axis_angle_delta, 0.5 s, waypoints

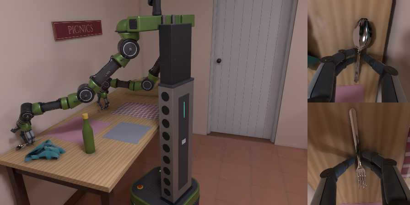R 612 70 17, 0 0 -100, -95 -32 0, 18, tips 0 -18 145, 12 17 147, -12 17 147. L 490 756 21, 0 0 -100, 98 21 0, 20, tips 0 19 145, 12 -18 147, -12 -18 146. Base. Camera -963 1207 726, 62 -71 -34, -76 -65 -3

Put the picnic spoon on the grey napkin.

right position: 0.0 0.0 -0.1; gripper: 0.0; thumb: 0.0 0.9 0.0; index: 0.0 -1.0 0.0; middle: 0.0 -1.0 0.0
left position: 0.0 0.0 0.0; gripper: 0.2; thumb: 0.0 -0.9 0.0; index: 0.0 1.0 0.0; middle: 0.0 0.9 0.0
base: 0.0 0.0 0.0
